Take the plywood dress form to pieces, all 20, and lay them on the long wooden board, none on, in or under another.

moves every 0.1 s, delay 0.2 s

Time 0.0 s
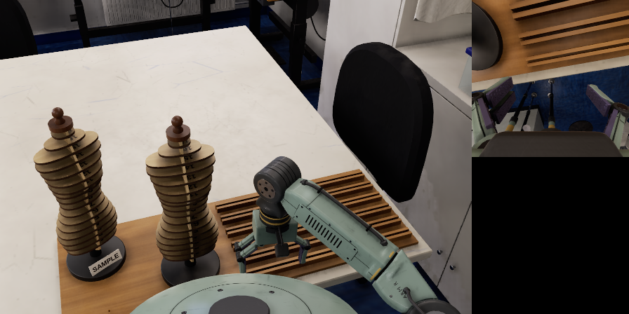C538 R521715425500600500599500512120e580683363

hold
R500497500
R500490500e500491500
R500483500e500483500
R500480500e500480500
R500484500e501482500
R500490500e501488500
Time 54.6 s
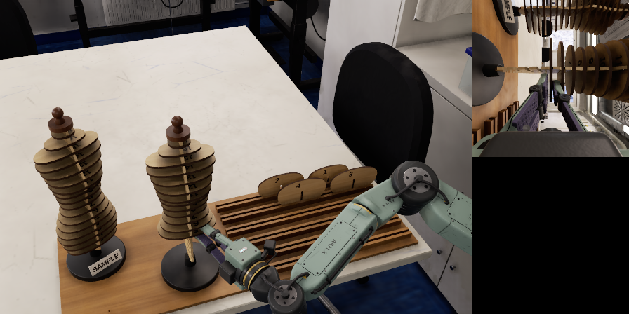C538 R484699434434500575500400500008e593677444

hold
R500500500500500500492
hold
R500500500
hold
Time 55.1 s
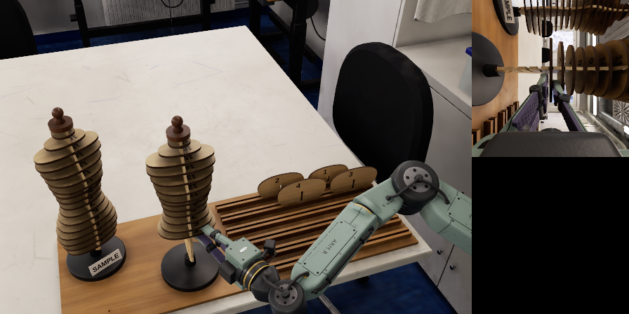C538 R484699434434500575500400500008e593677444

hold
hold
hold
hold
R501500498
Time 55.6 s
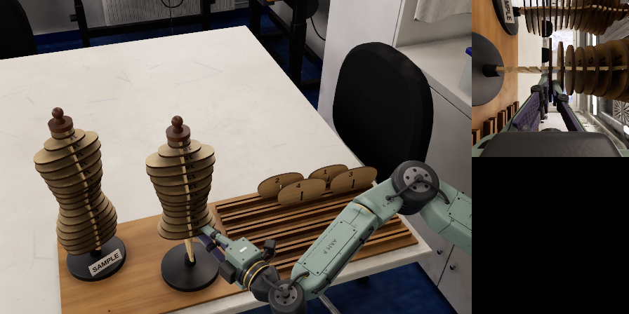C538 R484699434434500575500400500004e593677444

R504500490
R507500479
R511500469
R513500463e491497484
R515500461e490495481
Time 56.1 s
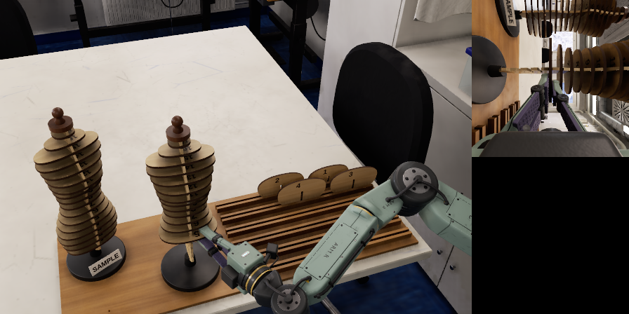C538 R487699428434500575500400500004e591678441

R516500461499500499500
R522501472493501498500
R528503488488501496500
R528503501484500495500
R525502508482501494500
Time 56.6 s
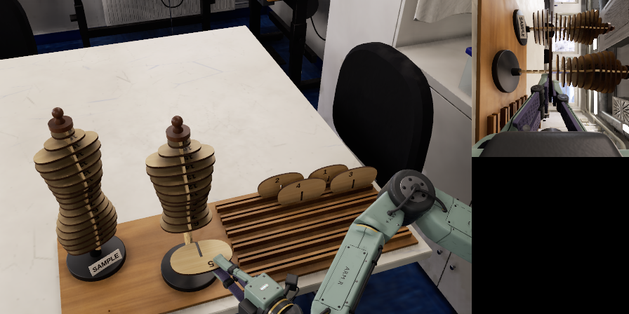C538 R497699410434506575498400507004e589677437

R523502513482501493500e517502525
R522503516482501493500e519504527
R521502519481501494500e520509528
R519502522481501494500e525502528
R517502524482501494500e529495527
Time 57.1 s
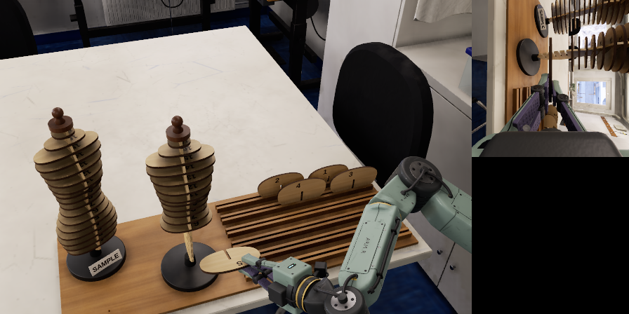C538 R510701415437538568487409539004e599679451

R516501525482500494500e528503526
R514501528481500494500e527512526
R511501530481501493500
R509501531482501493500
R508501533482500494500
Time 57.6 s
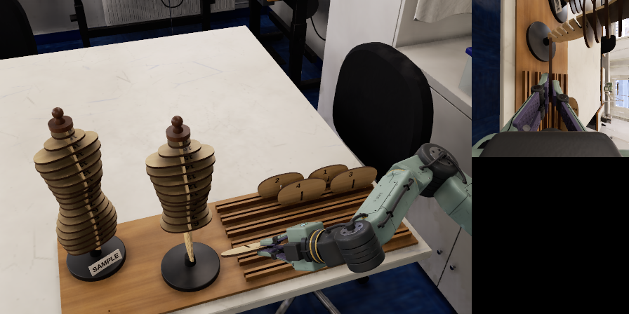C538 R520702429443566549478430568004e614683465

R506501535482500495500
R504502536482501494500
R502502537483501494500
R500502540483500494500e509510506
R497503542482500494500e505506503
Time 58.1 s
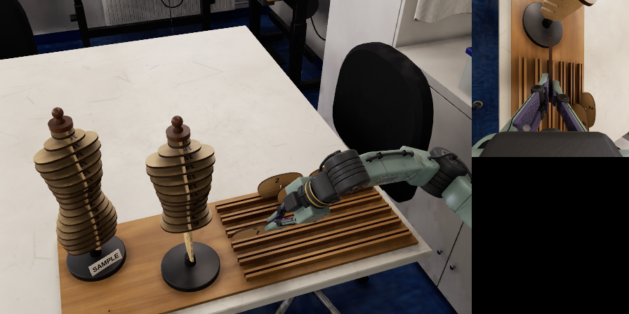C538 R523702448453585522472462588004e623692473

R495504546482501494500
R492508548485501495500
R490511548488500496500
R490516540493500498500
R492519529498501499500
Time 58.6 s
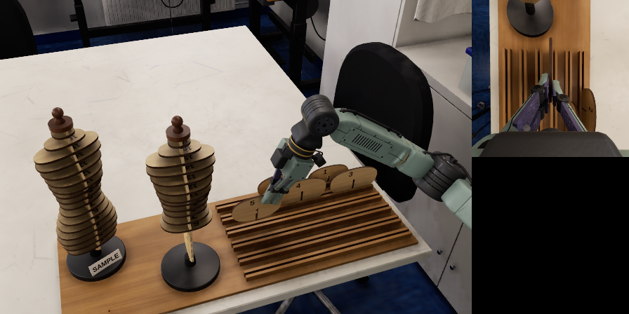C538 R521705472463593493470495595004e620694472

R495518515
R497513506
R497507507
R497504511500500500500
R498506507
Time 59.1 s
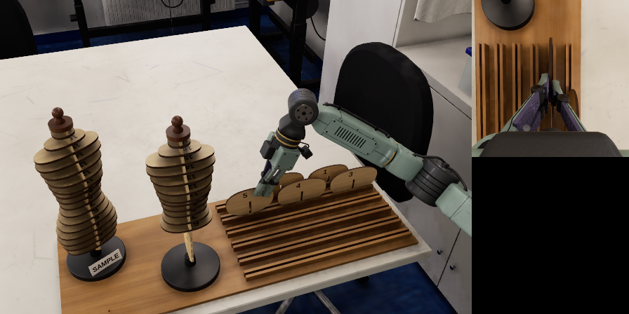C538 R518713484464592489470500595004e618697471

R500506501
R501509498
R501510497
R500506498
R500502499
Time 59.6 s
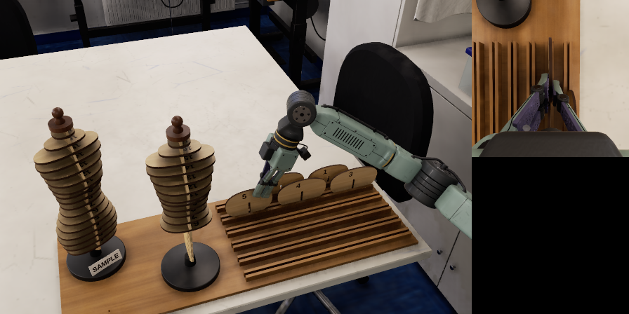C538 R518716485464593488470501595004e619699471

hold
hold
R500502500500500499514
R500502500500500499506
R499501499
hold
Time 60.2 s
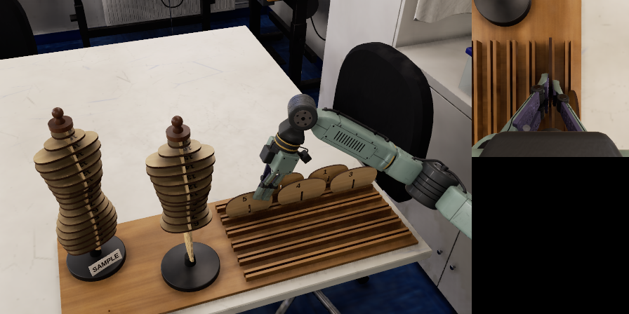C538 R518717484464593488470500595008e619700471

R502494500
R506485502e506488502
R506478497503500501500e507488502
R503474485508500503500e508489503
R499478476512500504500e507492503
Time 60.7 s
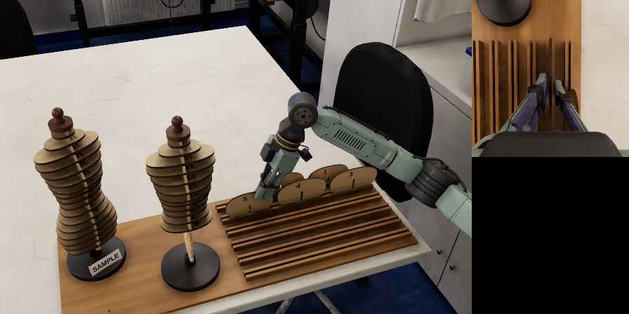C538 R519713485464593489470499595012e620696472

R496485476515500505500
R493493476517500506500
R492495475517499506500
R492495475517499505500
R492495475517500506500
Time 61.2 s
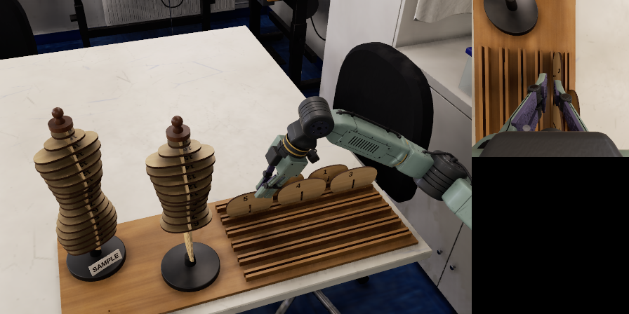C538 R517704472456589514471471591012e623693473

R492495475516500506500
R492496475517499506500e494489495
R491497475517499506500e493487494
R491497476516500506500
R491496475517500506500
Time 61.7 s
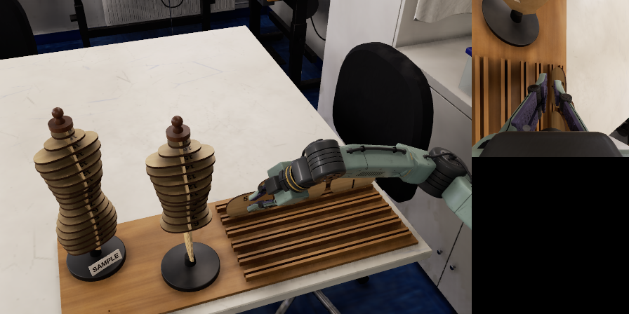C538 R513702458446574541475440576012e620688471

R491496474518499505500
R492496476517500505500
R491496475517500506500
R491496475517500506500
R491496475517499506500
